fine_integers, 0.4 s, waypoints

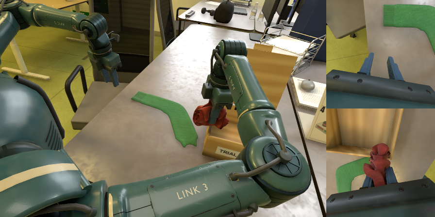R 539 -174 147, 0 0 -100, -66 -75 0, 23. L 420 195 148, 20 3 -98, 15 -99 1, 36. Base. Camera 84 -372 532, 59 52 -62, 70 -71 7
53908,-17363,14658,-29347,11082,10,2268,42013,19505,14754,-31067,-2409,-3160,3617,0,0,0

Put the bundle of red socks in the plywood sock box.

60830,-24156,15271,-26772,16249,-173,1352,42014,19493,14749,-31068,-2409,-3156,3617,-7,-9,1
